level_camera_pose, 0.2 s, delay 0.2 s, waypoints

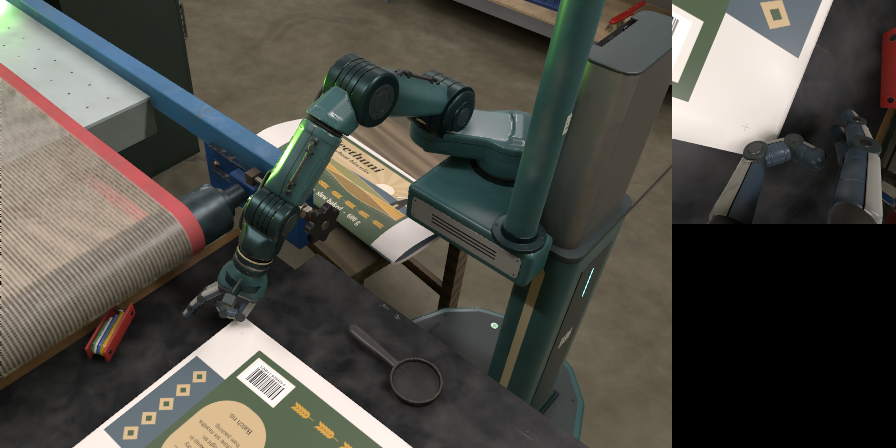R -179 885 687, -39 89 -23, -91 -33 25, 24, tips 0 21 82, 10 63 123, -10 56 125. Camera 1701, 1 69 72, 100 -1 0
R455721422461589477409467525024t500500500i500500500m500500500

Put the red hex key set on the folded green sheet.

R454712422475596485405479522023
